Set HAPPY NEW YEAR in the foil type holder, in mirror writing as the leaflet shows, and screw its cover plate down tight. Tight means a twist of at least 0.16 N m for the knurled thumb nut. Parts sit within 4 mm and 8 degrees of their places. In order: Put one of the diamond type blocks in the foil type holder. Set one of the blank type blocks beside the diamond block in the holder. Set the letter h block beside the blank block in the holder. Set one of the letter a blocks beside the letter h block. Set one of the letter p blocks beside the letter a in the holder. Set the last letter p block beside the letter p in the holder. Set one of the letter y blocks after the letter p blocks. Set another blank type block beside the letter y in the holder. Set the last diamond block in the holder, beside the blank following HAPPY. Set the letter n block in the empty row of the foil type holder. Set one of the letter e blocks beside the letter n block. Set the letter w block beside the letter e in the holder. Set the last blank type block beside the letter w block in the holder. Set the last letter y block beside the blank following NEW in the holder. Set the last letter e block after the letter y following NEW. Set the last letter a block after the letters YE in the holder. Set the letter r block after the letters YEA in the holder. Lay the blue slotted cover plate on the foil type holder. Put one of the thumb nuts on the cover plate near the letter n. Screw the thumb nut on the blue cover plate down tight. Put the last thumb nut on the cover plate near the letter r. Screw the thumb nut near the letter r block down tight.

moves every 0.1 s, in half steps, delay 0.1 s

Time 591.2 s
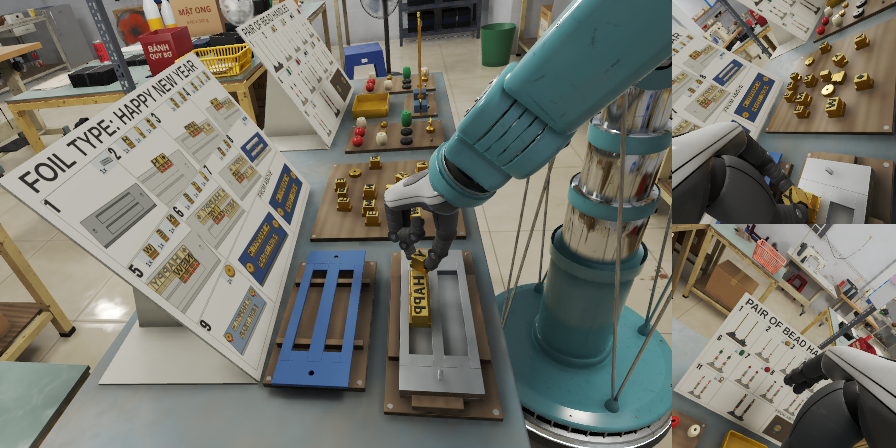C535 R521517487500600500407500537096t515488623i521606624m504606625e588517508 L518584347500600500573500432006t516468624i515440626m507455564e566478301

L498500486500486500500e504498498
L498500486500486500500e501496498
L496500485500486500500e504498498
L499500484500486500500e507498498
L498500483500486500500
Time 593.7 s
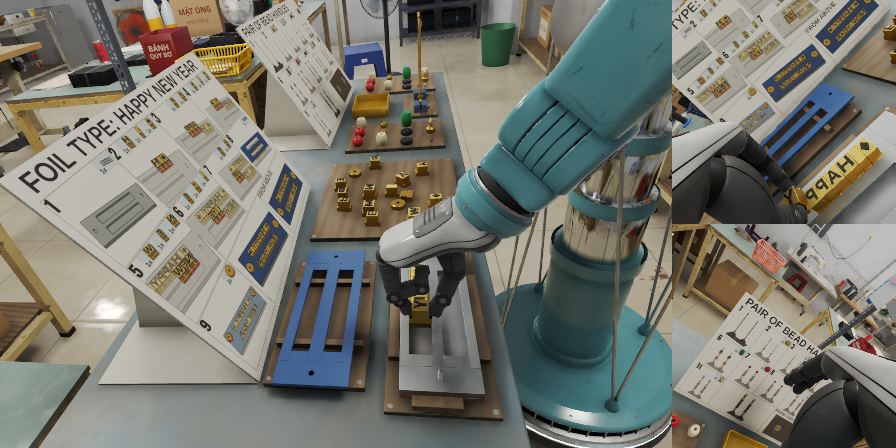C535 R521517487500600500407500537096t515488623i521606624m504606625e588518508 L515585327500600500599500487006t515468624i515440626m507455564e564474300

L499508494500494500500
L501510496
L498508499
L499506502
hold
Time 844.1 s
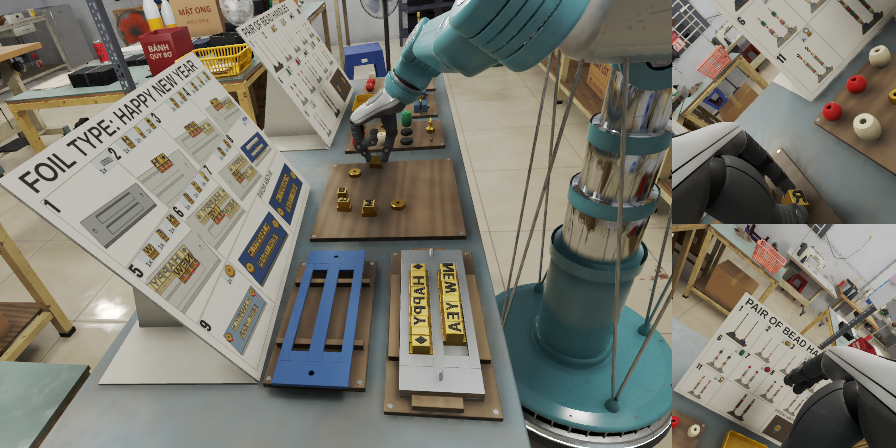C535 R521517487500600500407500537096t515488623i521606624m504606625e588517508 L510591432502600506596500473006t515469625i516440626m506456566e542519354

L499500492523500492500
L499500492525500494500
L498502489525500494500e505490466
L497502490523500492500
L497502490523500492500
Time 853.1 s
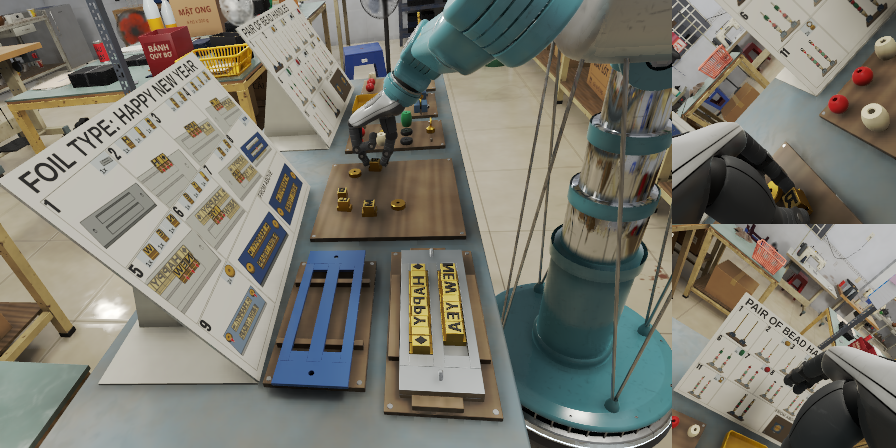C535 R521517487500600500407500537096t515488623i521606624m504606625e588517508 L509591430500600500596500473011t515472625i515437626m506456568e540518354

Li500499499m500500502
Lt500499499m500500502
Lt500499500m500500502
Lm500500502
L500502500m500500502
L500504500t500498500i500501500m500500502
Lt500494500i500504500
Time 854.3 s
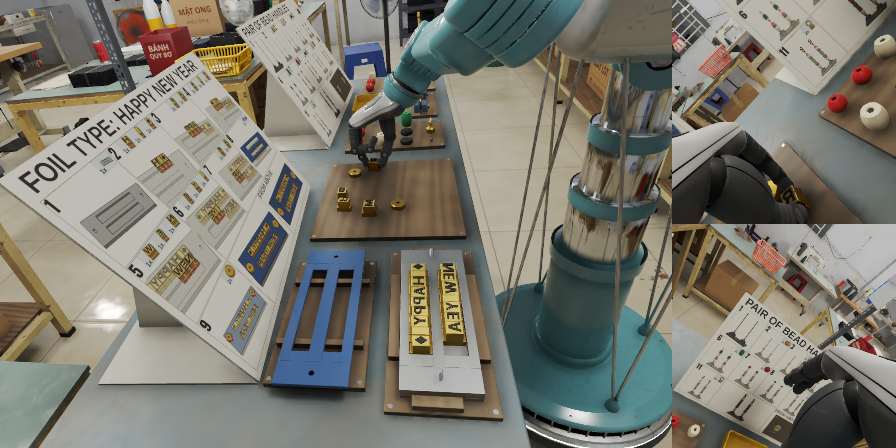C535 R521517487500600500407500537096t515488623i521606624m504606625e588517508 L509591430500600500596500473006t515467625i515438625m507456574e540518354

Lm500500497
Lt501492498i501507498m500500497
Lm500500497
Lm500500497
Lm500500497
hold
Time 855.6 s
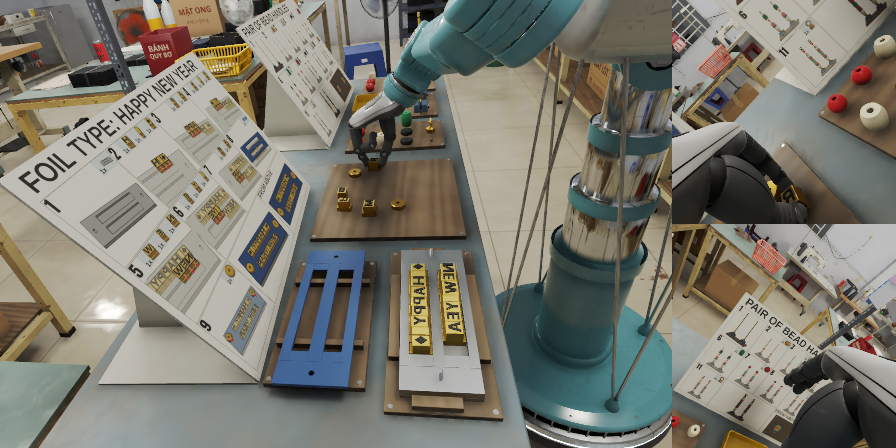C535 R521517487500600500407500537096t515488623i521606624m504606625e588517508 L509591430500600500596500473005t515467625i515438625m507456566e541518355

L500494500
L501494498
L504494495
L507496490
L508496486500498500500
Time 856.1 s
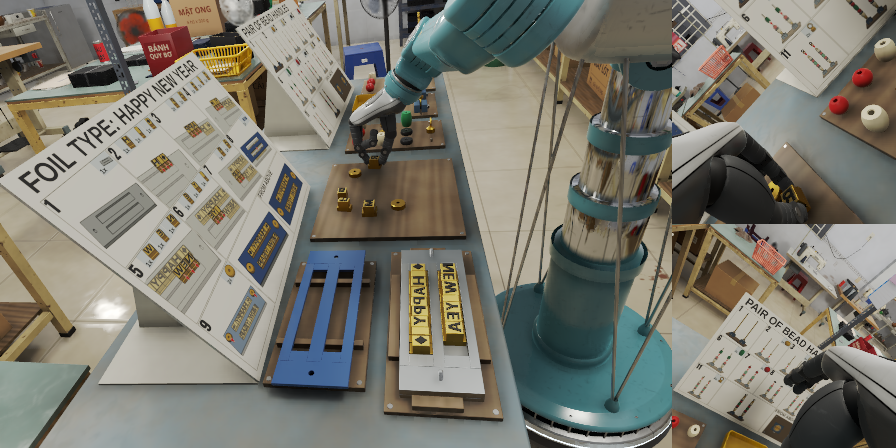C535 R521517487500600500407500537096t515488623i521606624m504606625e588517508 L510590429500600500596500473005t515467625i515438625m507456566e541518353

L509498484
L510498483
L513498482
L513498482500498500500
L513500480
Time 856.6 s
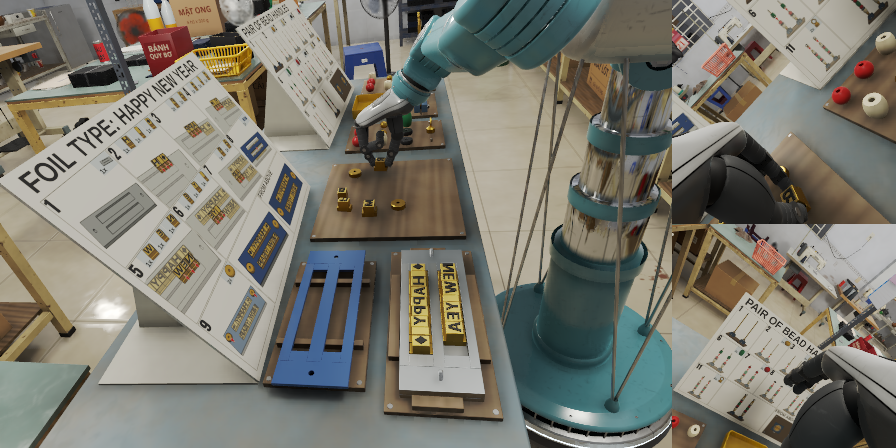C535 R521517487500600500407500537096t515488623i521606624m504606625e588517508 L513589425500600500597500475005t515467625i515438625m507456566e542517349

L511502478
L510502480
L510502480500498500500
L512502481e501494486
L512502481
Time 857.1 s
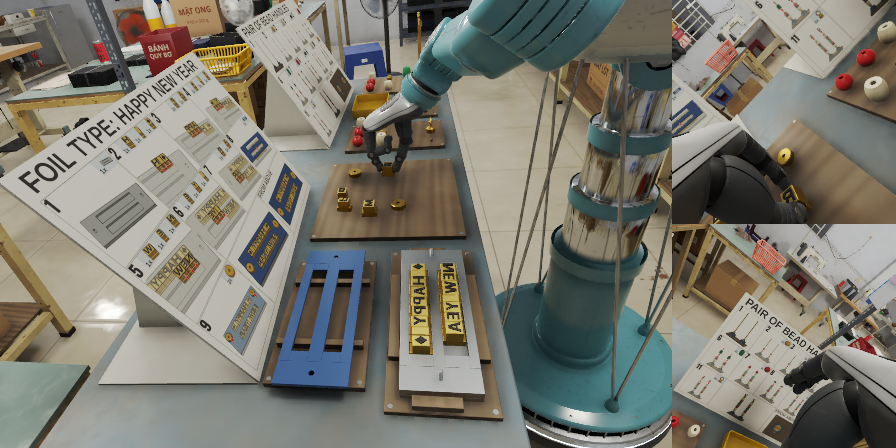C535 R521517487500600500407500537096t515488623i521606624m504606625e588517508 L516590419500600500597500476005t515467625i515438625m507456566e543516344

L510500480
L512500481500498500500
L510500480
L510500480
L510500480
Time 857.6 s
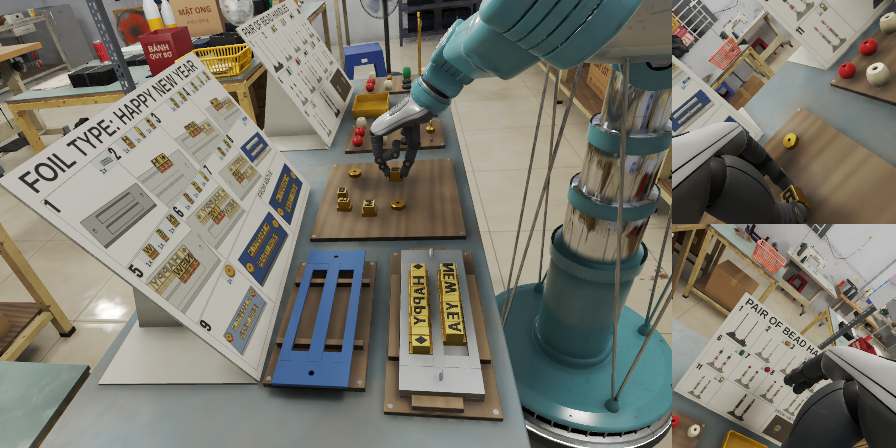C535 R521517487500600500407500537096t515488623i521606624m504606625e588517508 L518590415500600500597500477005t515467625i515438625m507456566e545515340

L510498480498498499500
L510498480
L508498479
L505498476
L507498478500498500500
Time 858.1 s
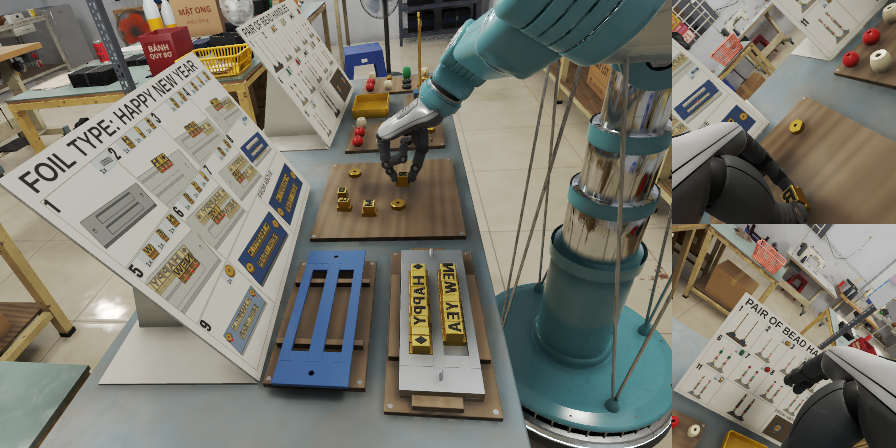C535 R521517487500600500407500537096t515488623i521606624m504606625e588517508 L521590409500600500597500477005t515467625i515438625m507456566e546514336

L507500478
L507500480
L506500482
L506500479500498500500
L506502479
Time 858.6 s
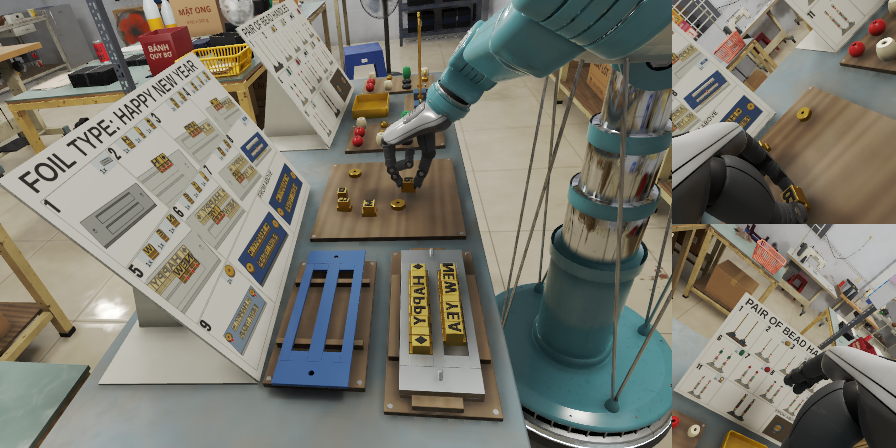C535 R521517487500600500407500537096t515488623i521606624m504606625e588517508 L522590403500600500598500479005t515467625i515438625m507456566e548512331

L504502478
L506500479
L506500479500498500500
L506500479
L504500478
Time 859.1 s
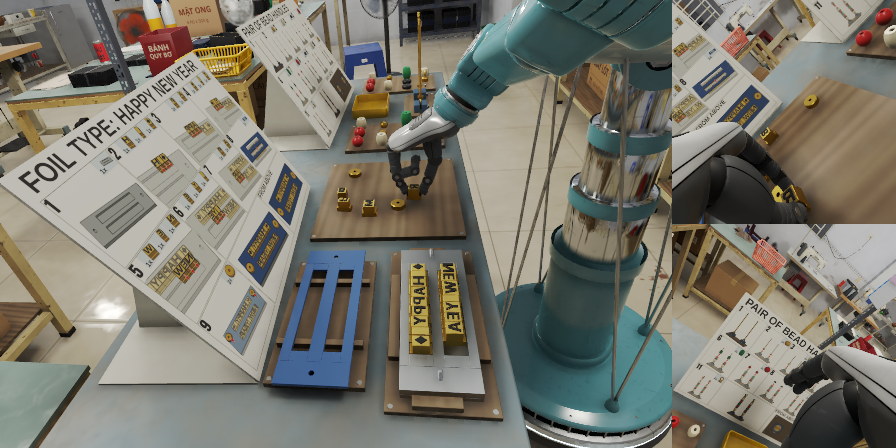C535 R521517487500600500407500537096t515488623i521606624m504606625e588517508 L524590397500600500598500480005t515467625i515438625m507456566e550509326

L504498478
L503500480500498500500e500486487
L503500480e498486489
L501502478
L504502478
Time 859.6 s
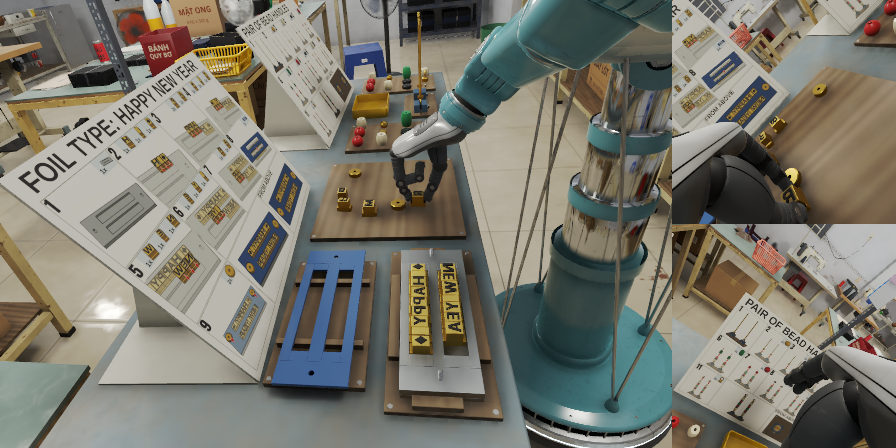C535 R521517487500600500407500537096t515488623i521606624m504606625e588517508 L525590392500600500598500481005t515467625i515438625m507456566e550506323

L504502478500498500500
L504500478
L503500480
L501498478
L503496482500498500500
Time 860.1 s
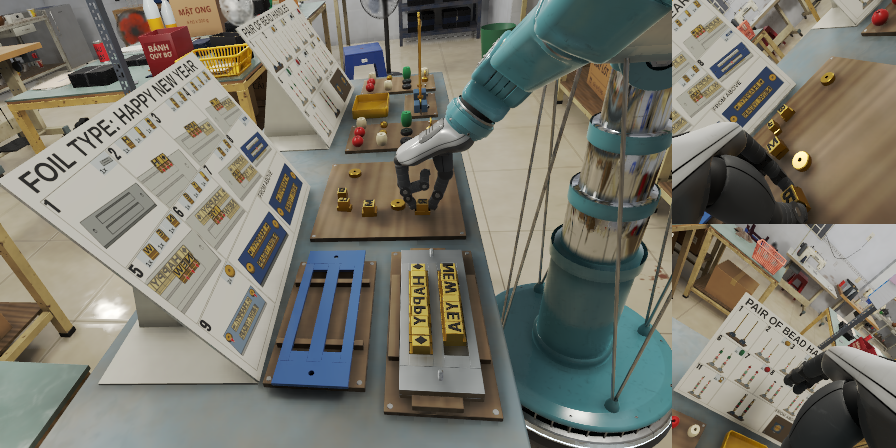C535 R521517487500600500407500537096t515488623i521606624m504606625e588517508 L525590386500600500598500482005t515467625i515438625m507456566e552503319

L505494484
L505494484
L503496482
L502496481
L503496482500498500500
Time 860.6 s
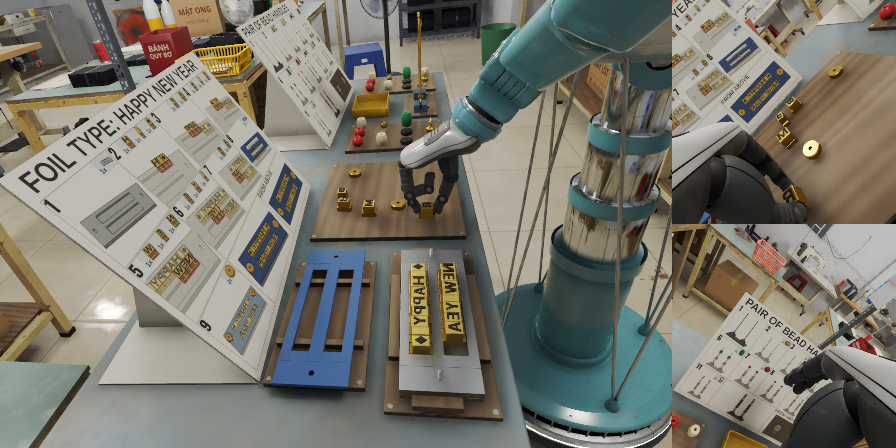C535 R521517487500600500407500537096t515488623i521606624m504606625e588517508 L526589382500600500599500483005t515467625i515438625m507456566e553500317

L503494482
L502494484
L501494486
L498494486
L498496489
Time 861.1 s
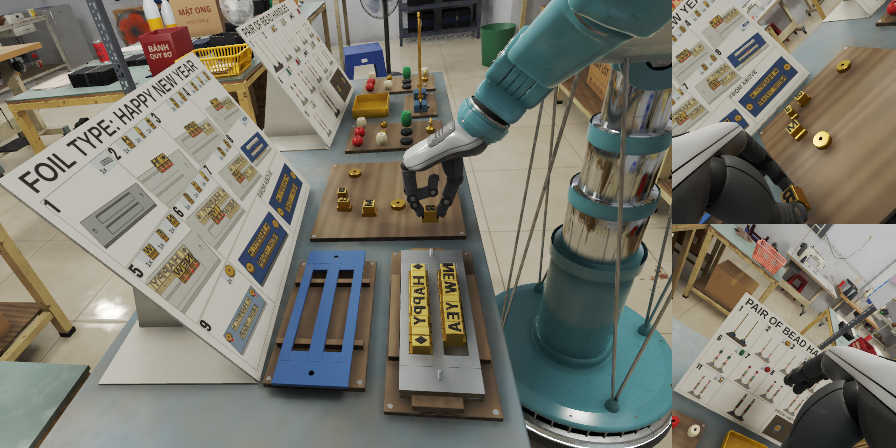C535 R521517487500600500407500537096t515488623i521606624m504606625e588517508 L527587377500600500599500484005t515467625i515438625m507456566e554496313

L500498493
L502498494
hold
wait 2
L498498499500498500500
L498498496
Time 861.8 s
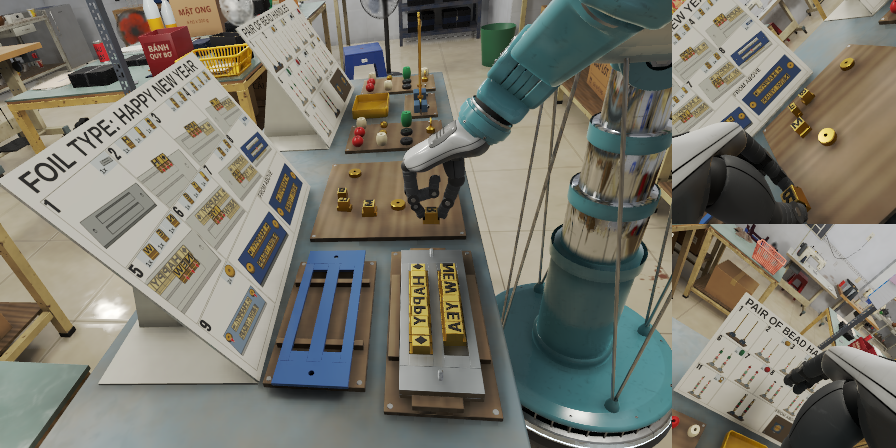C535 R521517487500600500407500537096t515488623i521606624m504606625e588517508 L527587376500600500599500484005t515467625i515438625m507456566e554495313

L499498494
L500498493
L502496491
L503496490
L502496487
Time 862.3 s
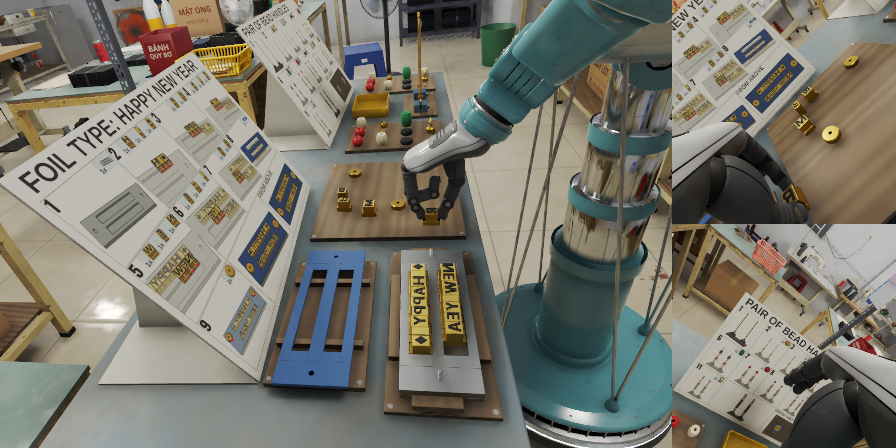C535 R521517487500600500407500537096t515488623i521606624m504606625e588517508 L527586374500600500599500485005t515467625i515438625m507456566e554493311

L500496483
L502496481500498500500
L502496481
L500496480
L500498480
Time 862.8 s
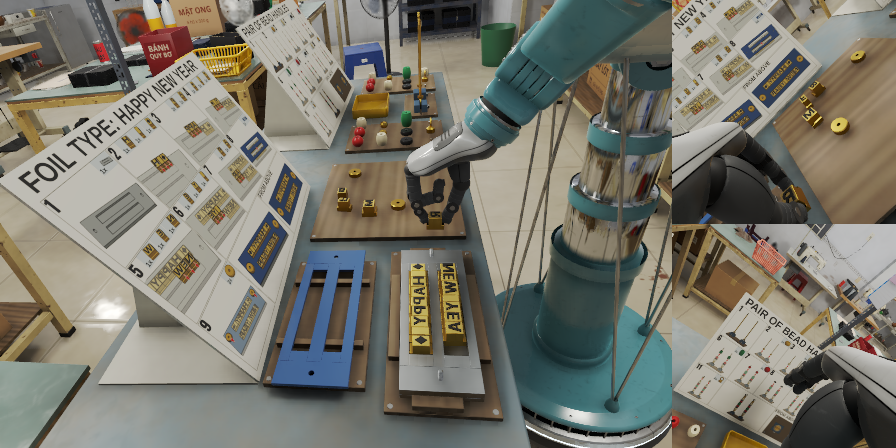C535 R521517487500600500407500537096t515488623i521606624m504606625e588517508 L527585369500600500599500485005t515467625i515438625m507456566e555490309

L501500478500498500500
L501500478
L500498480
L498498479
L500500477500498500500
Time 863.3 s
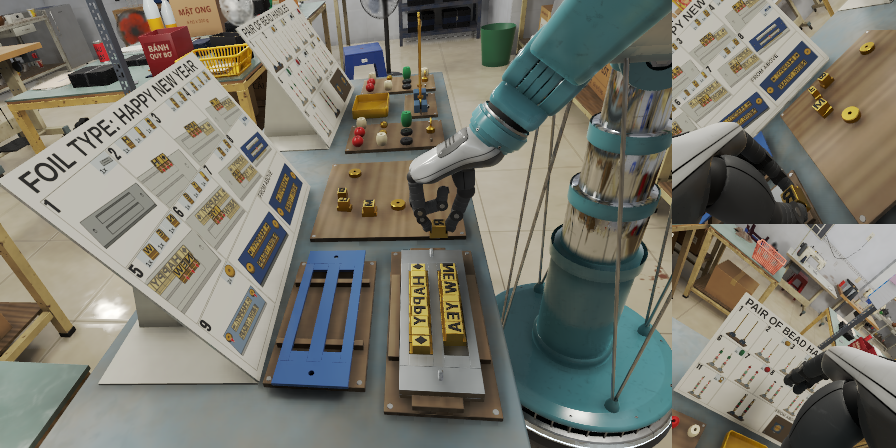C535 R521517487500600500407500537096t515488623i521606624m504606625e588517508 L527585364500600500599500486005t515467625i515438625m507456566e556486307

L501500478
L500498477
L500498477
L498500479500498500500
L497500478
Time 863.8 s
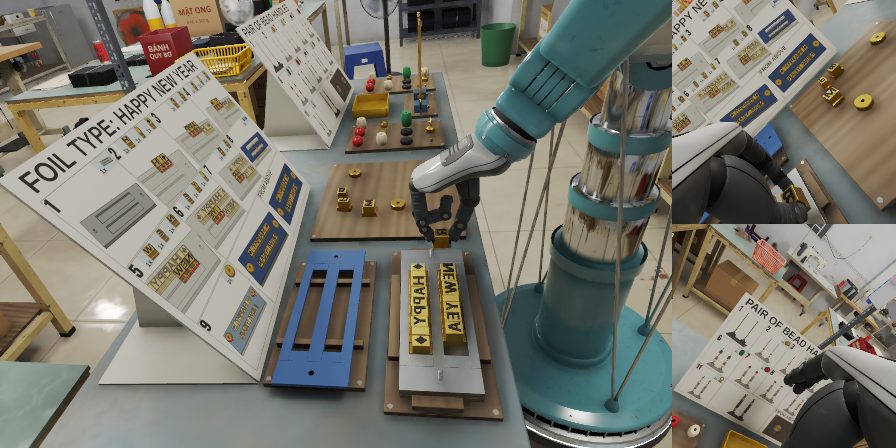C535 R521517487500600500407500537096t515488623i521606624m504606625e588517508 L527585358500600500599500487005t515467625i515438625m507456566e557483306

L498500479
L500500480
L501500478500498500500
L501498476
L501498476
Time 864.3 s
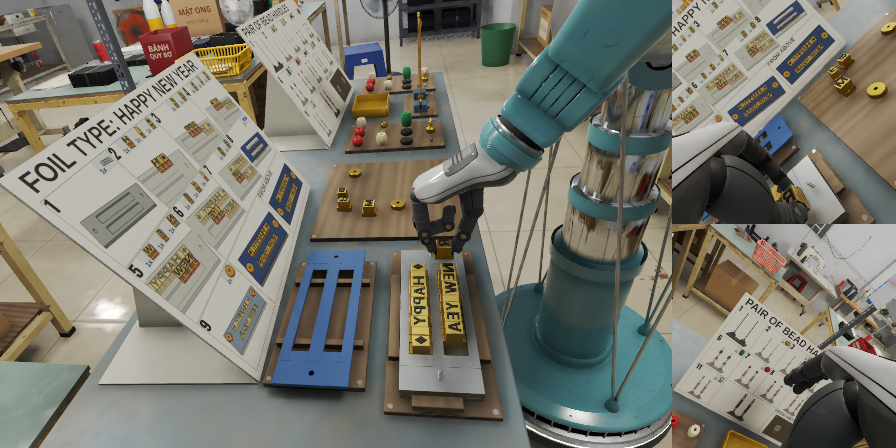C535 R521517487500600500407500537096t515488623i521606624m504606625e588517508 L527585353500600500599500488005t515467625i515438625m507456566e558480304

L498500476500498500500
L498502479
L500500477
L500500477
L500500477
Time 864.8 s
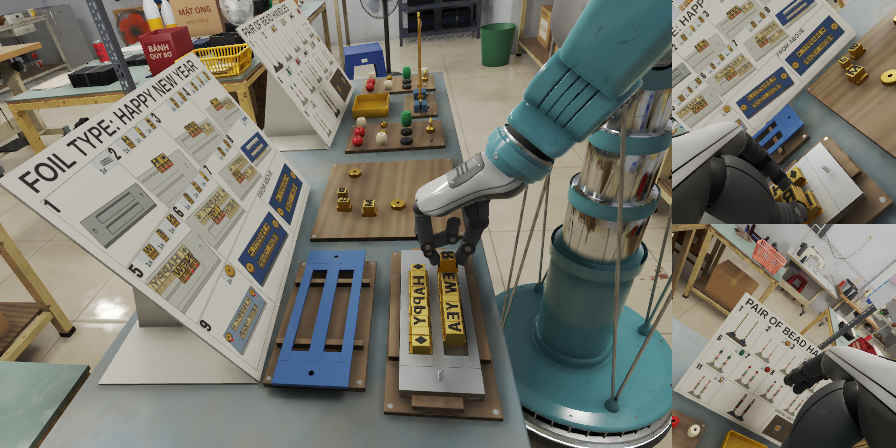C535 R521517487500600500407500537096t515488623i521606624m504606625e588517508 L527585346500600500599500490005t515467625i515438625m507456566e558476303

L498500479
L496500479
L496500479
L497500478
L497500478
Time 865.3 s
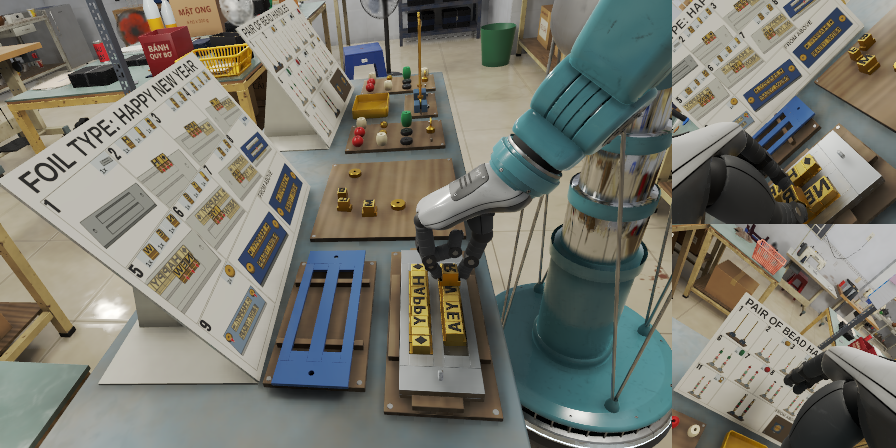C535 R521517487500600500407500537096t515488623i521606624m504606625e588517508 L526585340500600500599500490005t515467625i515438625m507456566e559473303

L498500479
L498498479
L498500479
L498500479
L498500479
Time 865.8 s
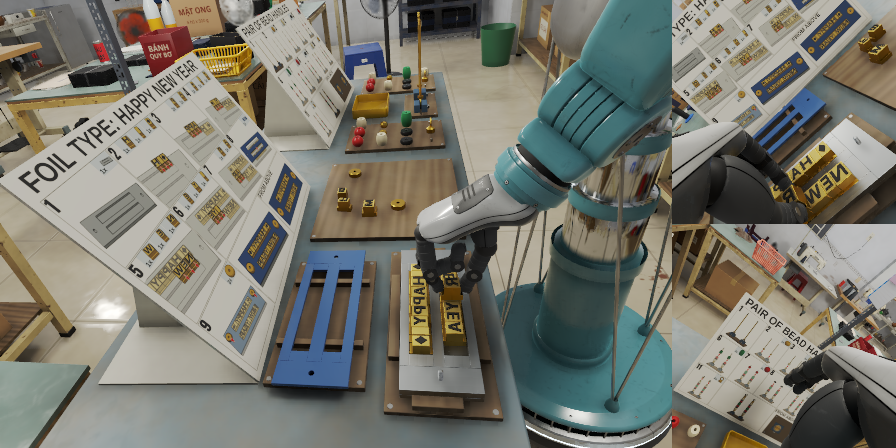C535 R521517487500600500407500537096t515488623i521606624m504606625e588517508 L525585334500600500599500490005t515467625i515438625m507456566e559471302

L500502477
L501502478
L498502479
L498500479
L497500478
